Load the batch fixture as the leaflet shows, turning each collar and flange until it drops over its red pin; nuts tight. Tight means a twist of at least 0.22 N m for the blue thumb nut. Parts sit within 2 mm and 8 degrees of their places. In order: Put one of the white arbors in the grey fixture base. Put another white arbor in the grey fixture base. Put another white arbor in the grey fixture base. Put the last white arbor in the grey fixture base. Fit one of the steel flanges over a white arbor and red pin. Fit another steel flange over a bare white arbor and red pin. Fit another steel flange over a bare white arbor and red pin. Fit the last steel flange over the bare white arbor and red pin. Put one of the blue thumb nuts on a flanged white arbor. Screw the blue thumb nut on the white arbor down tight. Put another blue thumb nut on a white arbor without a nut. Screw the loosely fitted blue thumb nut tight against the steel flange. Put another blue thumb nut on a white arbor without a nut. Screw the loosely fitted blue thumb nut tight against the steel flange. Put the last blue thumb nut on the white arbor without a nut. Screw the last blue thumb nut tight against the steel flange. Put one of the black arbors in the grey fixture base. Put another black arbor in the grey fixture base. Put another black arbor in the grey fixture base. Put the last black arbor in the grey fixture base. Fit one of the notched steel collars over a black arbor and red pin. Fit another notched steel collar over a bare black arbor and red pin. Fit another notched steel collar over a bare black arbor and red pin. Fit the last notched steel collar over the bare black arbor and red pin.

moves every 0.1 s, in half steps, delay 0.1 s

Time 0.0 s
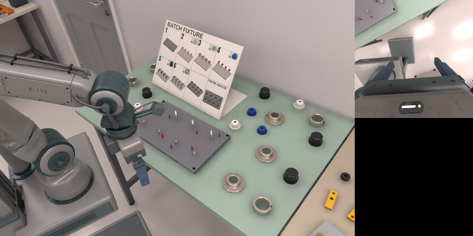C543 R457644368501600500546500411110e371566373

hold
R500494500
R500482500e500482500
R500466500e500464500
R500452500e500454500
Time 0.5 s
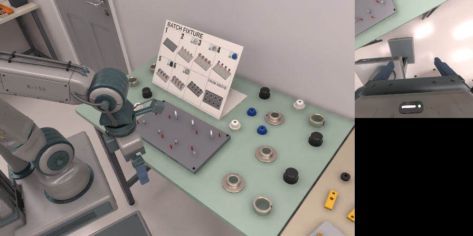C543 R457640368501600500546500411110e371562373

R500444500e498456499
R500448500e498456501
R500456500e500456500
R500460500e502456499
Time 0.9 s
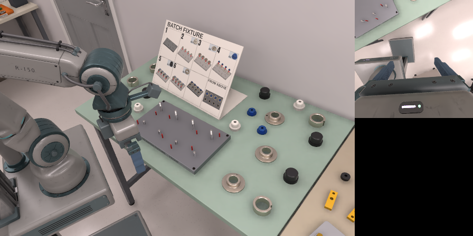C543 R457630368501600500546500411110e371553373

R500460500e502456499
R500470500e503456503
R500486500e503474503
hold
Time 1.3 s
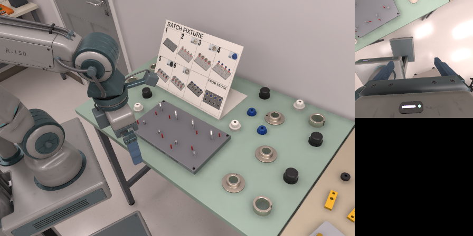C543 R457624368501600500546500411110e371545373

hold
hold
hold
B501500501
B506500510
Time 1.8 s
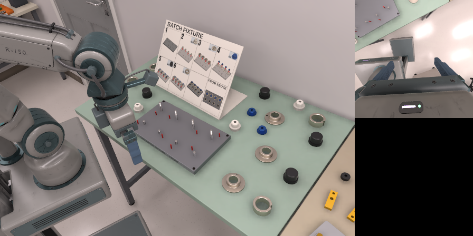C543 R457624368501600500546500411110e371545373

B517500525
B529501544
R506502505 B539502559
B544503567
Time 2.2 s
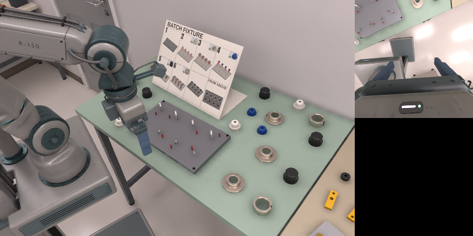C543 R466624379501600500553500415110e383545379

B546503568
B543503562
B536502552
B526501537
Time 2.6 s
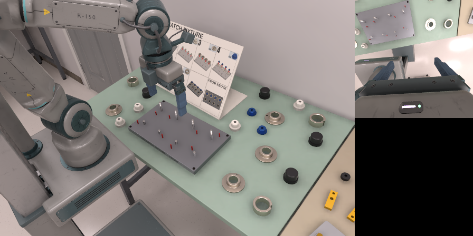C543 R484624410500600500570500428110e400545391

B514501519
hold
hold
hold
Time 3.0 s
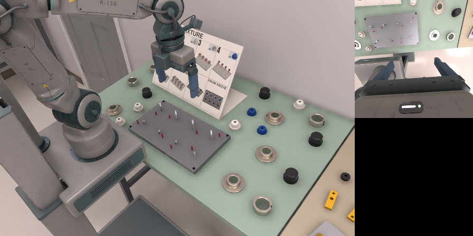C543 R486624416501600500572500431110e403545393

hold
hold
hold
hold
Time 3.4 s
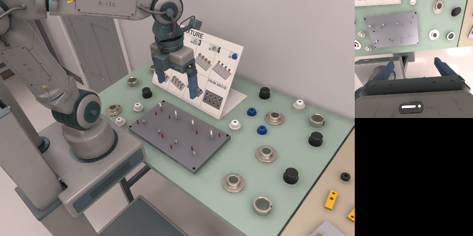C543 R486624415501600500572500431110e403545393

hold
R520512513502502499497 B500500500
R543524525503506497491
R561536538505508496500
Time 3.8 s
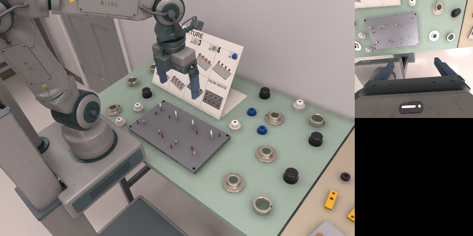C543 R492627419502600502570500429101e407544398

R569540544505510494500
R574542545505510494493
R576542546506510492500e569506671
R581544547506510492500e573522643
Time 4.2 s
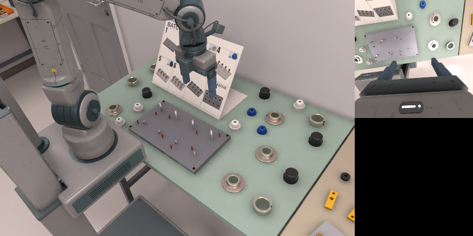C543 R507636428506600505565500424094e421542429

R586550545506512492494e583536613
R597556553508514491500e589546597
R603560561507514490494e591552582
R606560563507514490500e590556565
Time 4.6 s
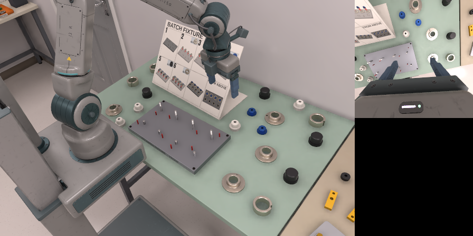C543 R525646438512599508559499419082e440551450

R605560561507514490493e585560554
R605560561507514490500e582564547
R606560563507514490494e579568541
R608560562507514490500e575572534
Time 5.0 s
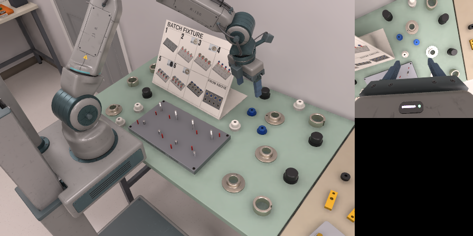C543 R550660451520597510549499413069e458565461

R608560562507514490493e572578531
R606560563507514488500e569582528
R606560563507514488494e565588523
R607558560507514488500e563594517
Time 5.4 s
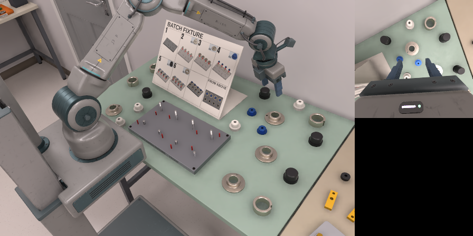C543 R570671462527596512542499409056e473583467

R607558560507514488494e564602511
R607558560507516488500e564612504
R600564556505514488495
R587570547504512491500
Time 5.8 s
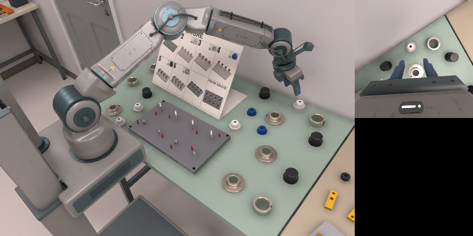C543 R594686476536593511531499405045e486606468

R562570532504508493500
R532566516
R512546505
R502522501
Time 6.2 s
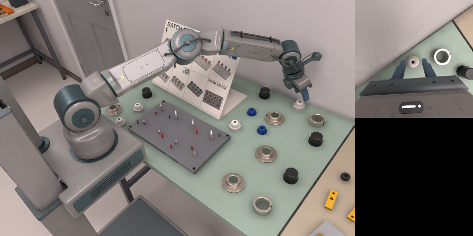C543 R600697479539592511529500404045e492622464

hold
hold
hold
R497514503
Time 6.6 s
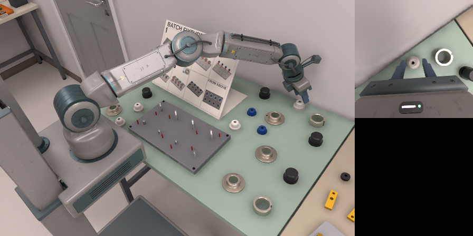C543 R600698479539591512529500404045e492623464

R493528506
R495536506
R499534502
R499526498
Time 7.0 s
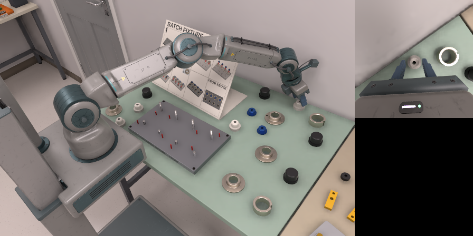C543 R599704480539591512529500404045e493626465

R500514500500502500460
R500506500500502500460
R500502500500500500467
hold
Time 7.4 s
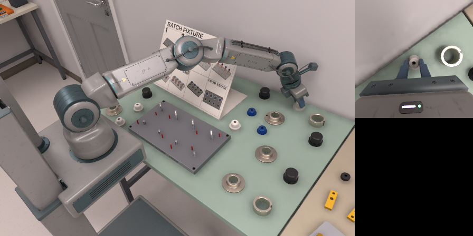C543 R599706480539591512529500404028e493627465

R499498498
R500476500
R498448501
R491414498500502500500
R479400494500508500500e467424524
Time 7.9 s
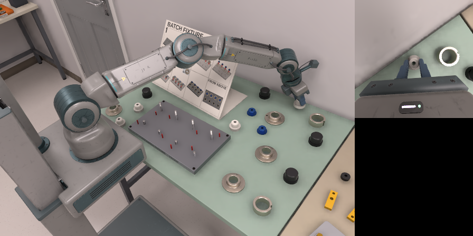C543 R599699480539591512529500404028e491620466

R449416484500520500500e443410548
R415450475498532501500
R390476468498542501500
R378492461498546501500
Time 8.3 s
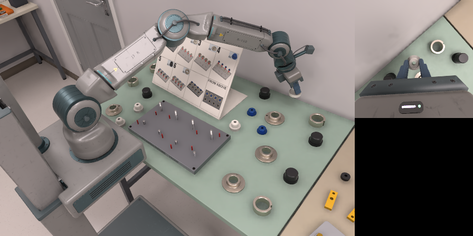C543 R587684476541591505512500401028e477600477

R373500458498548501500
R374500460498548501500e404460557
R372500463499548502500e404474557
R373500464499548502500
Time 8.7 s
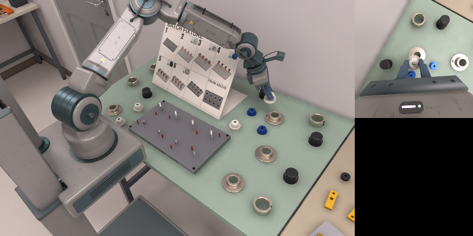C543 R560683468541591491478501402028e457590489

R371498467498548501500
R370498469498546501500
R369498474498546501500
R370498476498546501500e395512541
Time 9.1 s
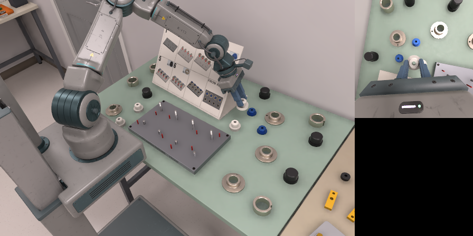C543 R530683462534591478444501417028e436586497

R369496478498544501500e390518538
R370496482498542501500e390520530
R377498484498540501500e397518520
R392506486499536502500e411526518
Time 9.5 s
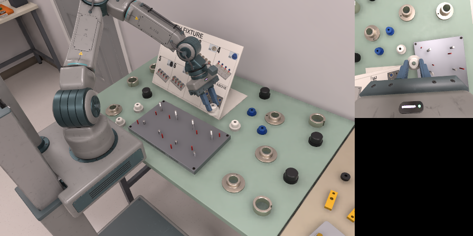C543 R506682459527591469424501435028e414589504

R426520490499526502500e446528516
R461532495498514501500
R486526496
hold
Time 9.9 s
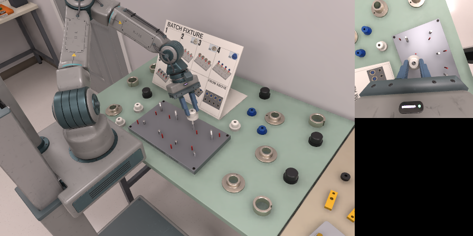C543 R492687457521591465415500448028e406593506

R500502500
hold
hold
hold
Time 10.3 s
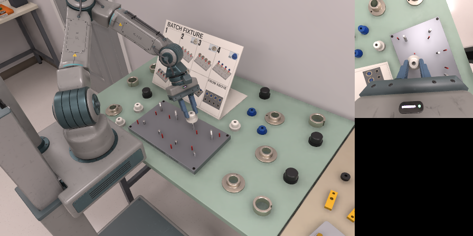C543 R492688457522591465415500448028e407594506

R501502502
hold
R502504501
R502508501
R500516500
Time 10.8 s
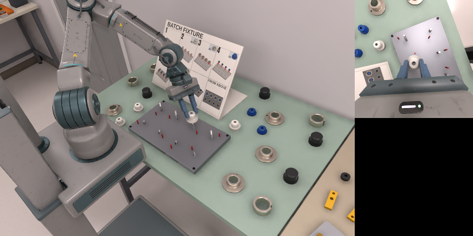C543 R492689458522591465415500448028e407594507

R500528500
R500538500
R502544499
R500542500
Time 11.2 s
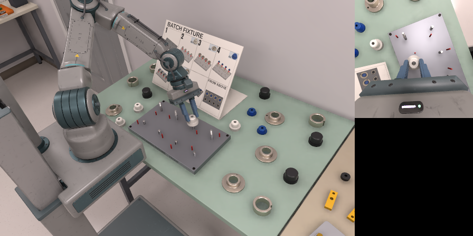C543 R492695458522591465415500448028e411597508

R500534500
R500524500
R500514500
hold
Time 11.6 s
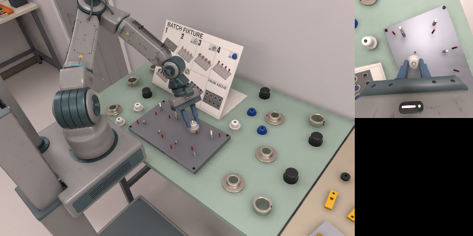C543 R493701458522591465415500448028e413599509

hold
R499504502501500502514
hold
R500504500
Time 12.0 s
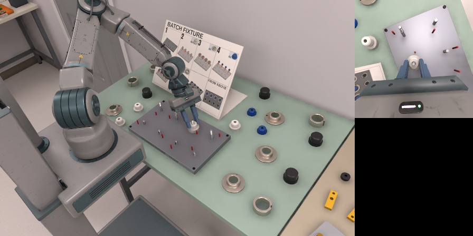C543 R492702458522591465415500448042e413599509

hold
R500484500
R500458500e477486494
R507434502502496501500
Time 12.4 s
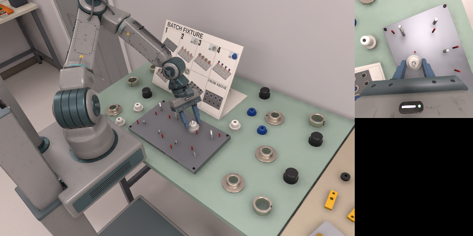C543 R493700458521591465415500448042e412598508

R520422503505486503500
R543436506509470508500
R569470507515452514500
R586498508516440518503
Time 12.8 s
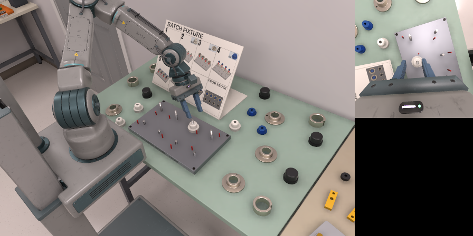C543 R501686459522594476427500431042e419583499

R590506507516434520500e630448431
R586508508514434521500
R586508508513434523500
R585516504509436524500
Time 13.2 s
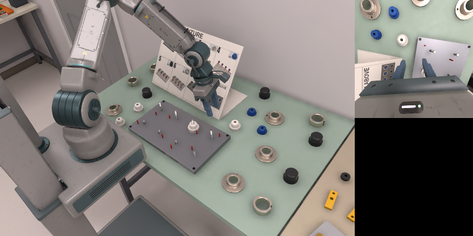C543 R517687460516598493461499408045e445576486

R580528502507438523500
R561542503504452520500e588552480
R536552502501472512500e561552495
R513546500501488504500e532534501
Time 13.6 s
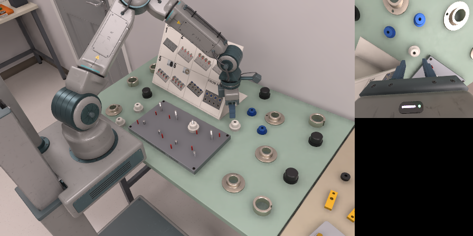C543 R532694460501600499500500400045e463586480

R502524499
hold
hold
R498514499
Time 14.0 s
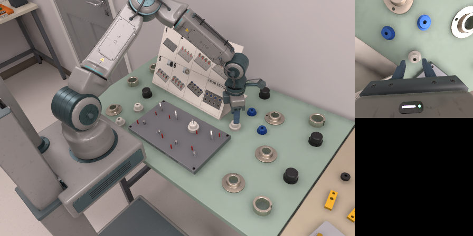C543 R533699459500600500503500400045e465588480

R497530497
R499538496
R499536498
R499526498
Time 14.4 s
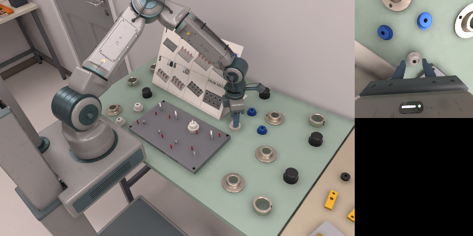C543 R532706459500600500503500400045e468591480

R500514500500500500460
R500504500500500500460
R500500500500500500472
hold
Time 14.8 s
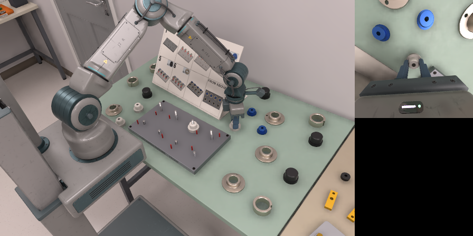C543 R532707459500600500503500400028e468592480

R500496500
R500474500
R498446499
R493412496e463450494
R480398487e452438491
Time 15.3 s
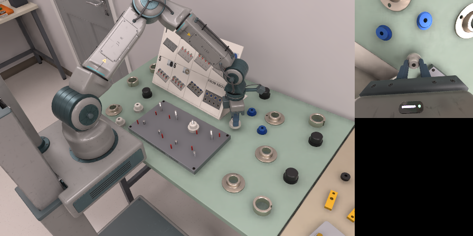C543 R532697459501600500503500400028e464586480

R451414467
R423444445
R410472435
R411492437e461452472
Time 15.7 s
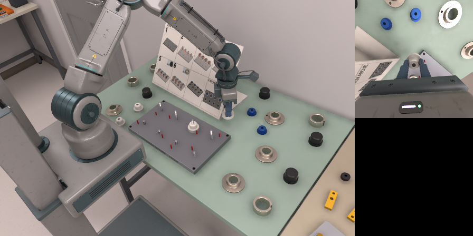C543 R518684449501600501502501400028e453570474

R435516455e483478484
R464532477
R489528491
hold
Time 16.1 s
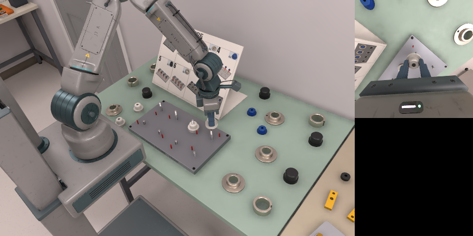C543 R509688443500600500503500400028e452568472

hold
hold
R499502498
R499504496
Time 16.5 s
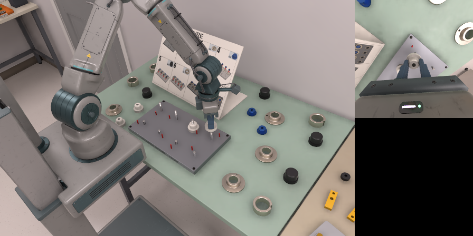C543 R509688443500600500502500400028e452568472

R498506494
R500506494
R501510496
R500516500
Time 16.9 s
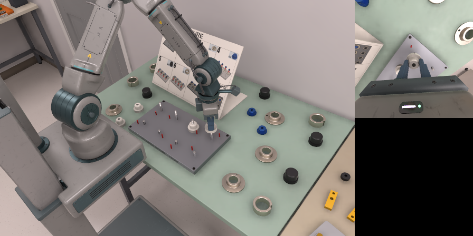C543 R508690442500600500502500400028e454569471

R500528500
R500538500
R499544498
R500542500
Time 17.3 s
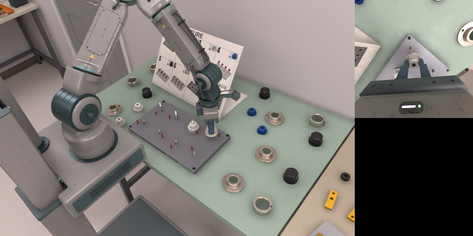C543 R508696442500600500502500400028e458573472

R500534500
R500524500
R500514500
hold
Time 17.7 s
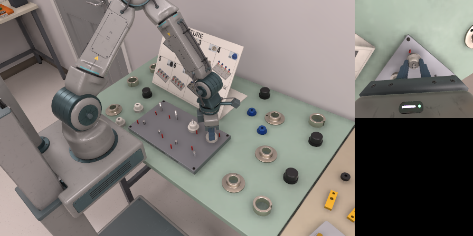C543 R509703442500600500502500400028e462575471

hold
R498504501500500500514
hold
hold
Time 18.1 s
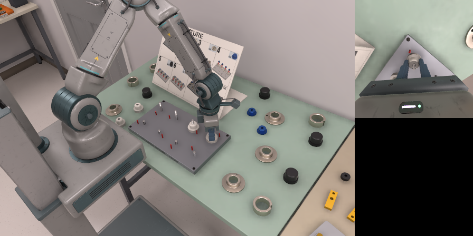C543 R508703442500600500503500400042e462576471

hold
R500484500
R502458499e472480504
R495432504500498500500
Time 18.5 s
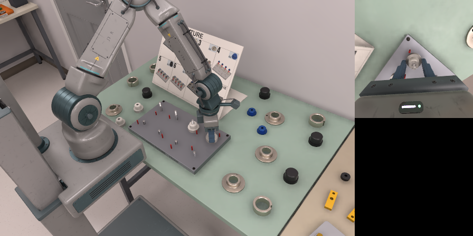C543 R508701442500600500502500400042e459574472

R483414511499492502500
R455424526499482504500
R421456544498466507500
R392482559496456509500e413460501
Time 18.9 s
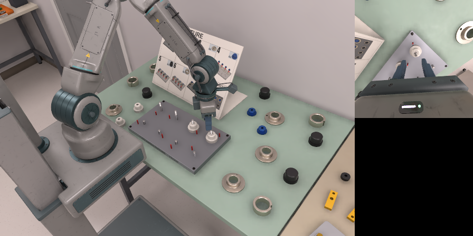C543 R502686446499600500512500401042e444563470

R381494562497450511500e411466503
R376496559497450511500
R375500556495450512500
R373502552493448510503
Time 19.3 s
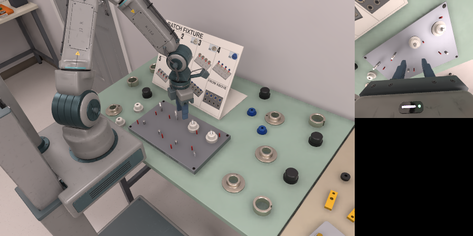C543 R474684461491599495550500413042e426556469

R372504546493448510500e417482489
R370506540492450509500e419486488
R370508534492450509500e423490487
R370510532492448507500e428494488
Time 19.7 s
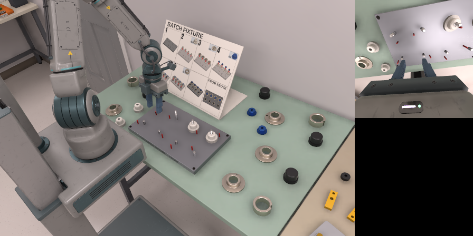C543 R447686470489598485578499438045e408553467

R371510530492448507500e426498490
R379518527492452507500e432508501
R390530522491458505500
R420542517493468504500
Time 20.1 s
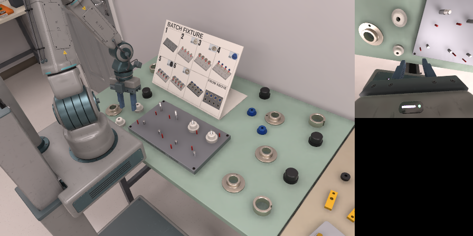C543 R421690477493597475595499469045e393554468

R455554511497482503500
R485546505
R499524502
hold
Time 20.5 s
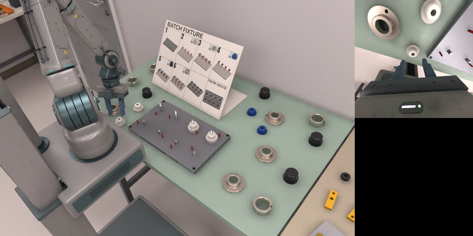C543 R415698478494596473597499477045e391560476

hold
R499516504
R500530506
R500538506
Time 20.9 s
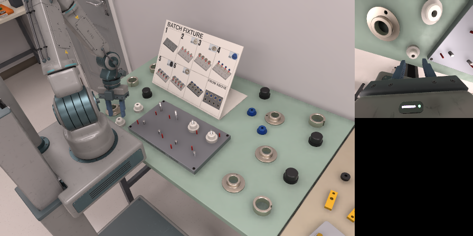C543 R415701479494596473597500477045e392563479

R501536502
R502526499
R500514500500500500460
R500504500500500500460
